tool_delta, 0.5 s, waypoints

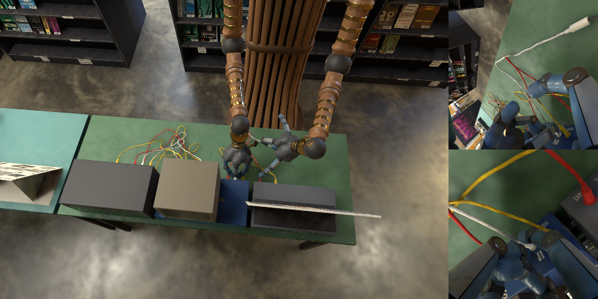R 22 1215 416, -6 88 -47, -10 -47 -87, 0, tips 0 17 152, 10 -7 178, 0 -25 111, -11 -7 178. L 179 1144 540, -48 77 42, 81 58 -13, 25, tips 0 22 162, 146 0 157, 0 -22 162, -145 0 158. Base. Camera 2061, -2 91 41, 100 3 0

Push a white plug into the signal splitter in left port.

R499511504499500500500t500503498i485512490m500499502r516513490 L499500500500500500499t500500500i500500501m500500500r500500501 B500500500
